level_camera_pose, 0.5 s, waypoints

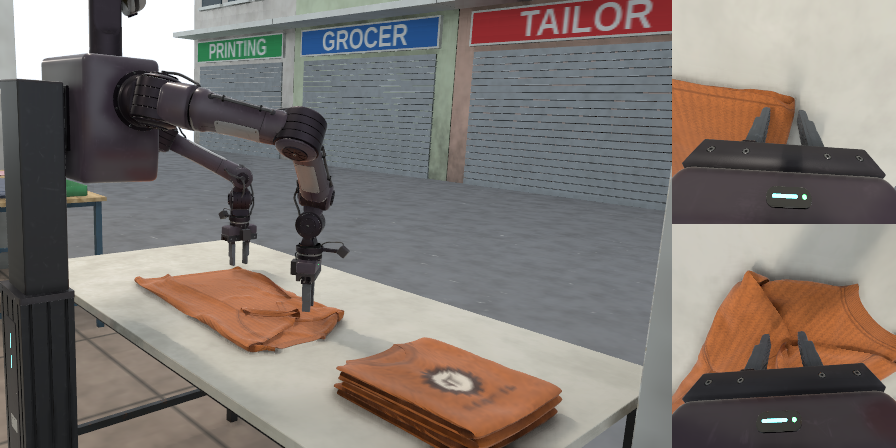R -50 473 1478, 1 100 0, -12 0 -99, 39. L -303 489 1963, 0 100 0, 74 0 68, 39. Base. Camera 524, 1 18 98, 100 -5 0
R487618620501600500488500401039 L424622741500600500574500568039 B500500500

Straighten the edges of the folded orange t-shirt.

R487623619500600500499500400039 L425625741500600500574500568039
